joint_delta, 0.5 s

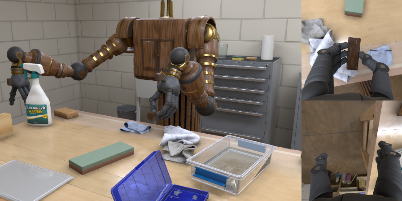R joints 51 23 62 16 -115 -102, 661 -453 60, 0 0 -100, 0 100 0, 126, tips 0 -75 145, 23 74 147, 0 74 147, -23 74 147. L joints 24 12 118 20 -111 89, 591 255 99, 49 -12 -86, -21 -98 2, 26, tips 0 26 144, 23 -16 147, 0 -17 147, -23 -17 146. Torso joints 747. Camera 1570 800 436, -83 -49 -25, -51 86 -1

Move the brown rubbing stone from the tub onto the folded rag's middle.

R500500499500501500500 L460394528504499243485t500480493i500512496m500511496r500511496
